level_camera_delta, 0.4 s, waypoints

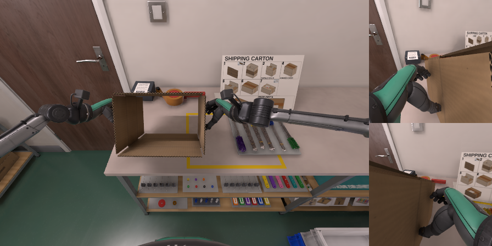R 77 413 413, -61 79 8, 7 -4 100, 84, tips 15 -3 124, 21 97 125, 4 96 125, -12 96 122, -27 95 107. L -215 414 417, 67 74 4, 2 4 -100, 81, tips 13 1 124, 18 -95 125, 4 -95 125, -13 -97 122, -28 -97 106. Base. Head 0 45. Camera 1417, 0 73 69, 100 0 0

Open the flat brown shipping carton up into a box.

R501495500493497500498t501500500i503498501m500500500r500501500l500501499 L507496498492499500501t503500500i503500500m500500500r500501500l500500500 B500500500
